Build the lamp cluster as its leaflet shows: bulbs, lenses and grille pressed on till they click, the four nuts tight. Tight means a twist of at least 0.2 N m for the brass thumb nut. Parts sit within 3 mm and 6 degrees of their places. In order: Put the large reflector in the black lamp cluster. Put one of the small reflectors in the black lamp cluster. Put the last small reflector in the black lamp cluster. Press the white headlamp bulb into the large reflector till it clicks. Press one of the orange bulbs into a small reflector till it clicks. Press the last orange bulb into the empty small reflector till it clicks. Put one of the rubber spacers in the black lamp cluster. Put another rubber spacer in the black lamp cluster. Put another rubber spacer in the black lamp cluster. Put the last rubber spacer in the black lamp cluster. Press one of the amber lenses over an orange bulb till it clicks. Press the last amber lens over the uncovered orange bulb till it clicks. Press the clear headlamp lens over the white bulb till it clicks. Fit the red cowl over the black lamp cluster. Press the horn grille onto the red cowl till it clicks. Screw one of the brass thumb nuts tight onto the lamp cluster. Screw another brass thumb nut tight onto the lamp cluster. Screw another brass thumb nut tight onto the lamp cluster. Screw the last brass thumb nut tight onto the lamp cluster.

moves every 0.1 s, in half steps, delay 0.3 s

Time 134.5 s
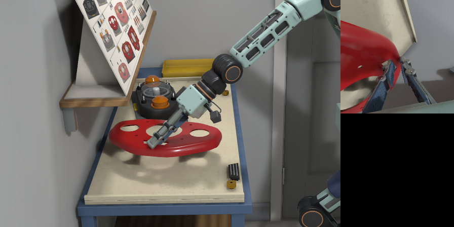C523 R482671602426565482473446420017e606583637

R487480604502528499500
R484482607502530499500
R482486608501530502500
R481486606501528502500
R480488608503528501500
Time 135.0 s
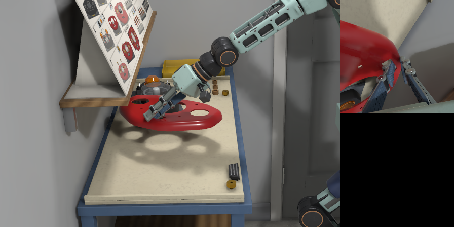C523 R479664632424565502452446430017e611580635

R478490609503530501500
R478492607501530502500
R478490607501530502500
R478492607500530500500
R477496605500528500500
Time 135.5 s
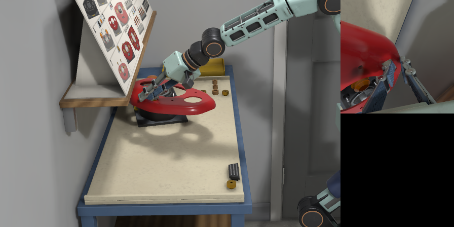C523 R475661658426564521437446444017e607584633

R475506606503528501500
R474514604505528502500
R476522595503524503500
R477526588501524504500
R478524571505522502500
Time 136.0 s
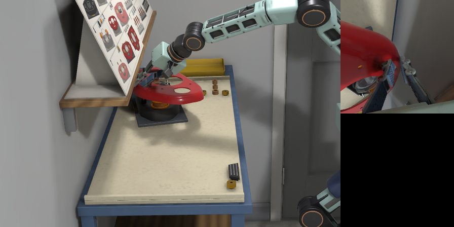C523 R467661691435563542424445466017e594592634

R481518543510518503500
R489508518
hold
hold
R502498499
